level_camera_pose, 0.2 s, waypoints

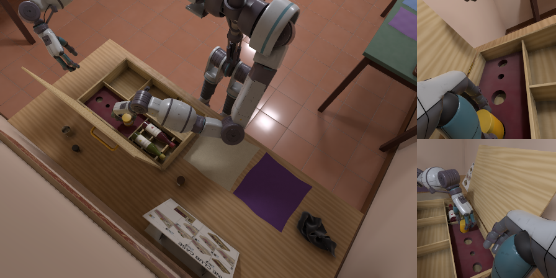R -571 1113 888, 41 91 10, 23 0 -97, 60, tips 21 18 153, 30 98 155, 6 98 155. L -328 1301 678, 0 100 0, 99 0 -12, 38, tips 22 -28 153, 30 -85 155, 5 -87 154. Base. Camera 2197, 7 91 40, 100 -8 0
R357778472541591510523500403060t500500500i500500500m500500500 L418825419500600500599500488038t500500500i500500500m500500500 B500500500

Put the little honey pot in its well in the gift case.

Rm500499500 L418826420500600500599500488023t502483497i500511498m500505499
